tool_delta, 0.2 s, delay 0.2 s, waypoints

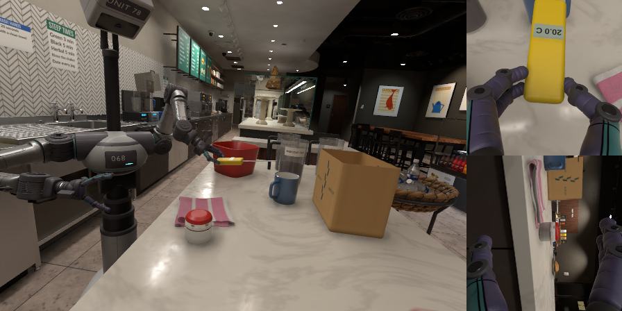R -322 255 545, 98 10 17, 10 -99 2, 83, tips 0 -50 96, 8 49 97, -8 49 97. L -34 191 746, 83 53 -17, -31 18 -93, 26, tips 0 19 95, 8 -18 96, -8 -18 96. Camera 1176, 2 22 97, 100 -8 0

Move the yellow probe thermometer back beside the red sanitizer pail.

R500500500500501500500t500500500i500500500m500500500 L471494494512491468486t500470483i500525488m500524489
